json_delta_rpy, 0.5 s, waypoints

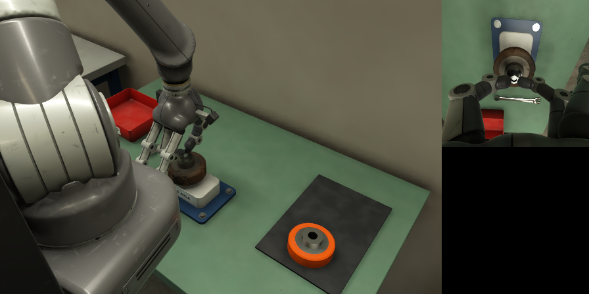R 431 102 131, 0 0 -100, -99 17 0, 10, tips 0 -20 158, 30 119 162, 0 14 159, -30 121 160. Base. Camera -142 -325 727, 67 38 -63, 48 -88 -2

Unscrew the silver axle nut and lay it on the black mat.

{"arm": {"position": {"x": -0.4, "y": -0.3, "z": -0.6}, "rotation": {"roll": -0.1, "pitch": -0.1, "yaw": 63.9}, "grip": 0.00, "thumb": {"thumb_x": 0.0, "thumb_y": 6.3, "thumb_z": -2.7}, "index": {"index_x": 0.0, "index_y": -12.0, "index_z": 8.4}, "middle": {"middle_x": 0.0, "middle_y": -8.0, "middle_z": -3.5}, "ring": {"ring_x": 0.0, "ring_y": -15.1, "ring_z": 10.3}}, "base": {"forward": 0.2, "left": 0.0, "turn_left": 0.0}}
